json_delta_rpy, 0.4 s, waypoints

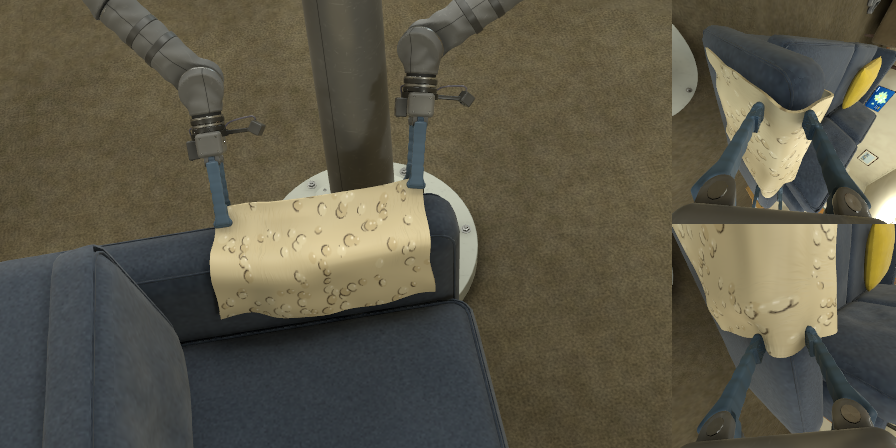R 372 -151 592, 65 28 -70, 65 27 71, 62. L 217 182 600, 72 8 -69, 65 27 71, 62. Camera 1407 499 2091, -56 -23 -79, -27 96 -9

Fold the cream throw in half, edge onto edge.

{"right": {"position": {"x": -6.3, "y": -2.8, "z": 7.3}, "rotation": {"roll": -0.1, "pitch": 0.0, "yaw": 0.0}, "grip": 0.42}, "left": {"position": {"x": 7.4, "y": 3.2, "z": -1.0}, "rotation": {"roll": -0.2, "pitch": 0.2, "yaw": 0.0}, "grip": 0.25}}
